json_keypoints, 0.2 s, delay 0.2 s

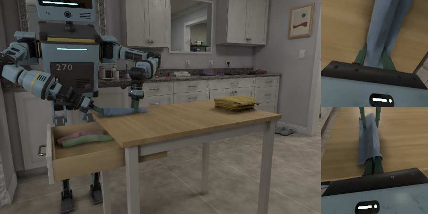R 487 96 784, 11 85 -51, 98 0 22, 4. L 492 268 776, -2 -13 -99, -100 0 2, 42. Base. Camera 1630 -150 1017, -87 45 -18, 46 89 -1
{"right": {"points": [473.9, -6.2, 845.2, 475.5, 95.8, 780.9, 499.2, 95.9, 786.2]}, "left": {"points": [493.4, 283.0, 895.2, 460.7, 267.8, 776.7, 522.4, 267.6, 775.8]}, "base": [0.0, 0.0, 0.000]}

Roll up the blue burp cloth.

{"right": {"points": [473.7, -5.9, 844.4, 475.6, 96.0, 780.0, 498.1, 96.1, 784.9]}, "left": {"points": [494.3, 282.7, 895.3, 463.6, 267.4, 776.7, 521.3, 267.2, 775.9]}, "base": [0.0, 0.2, 0.000]}
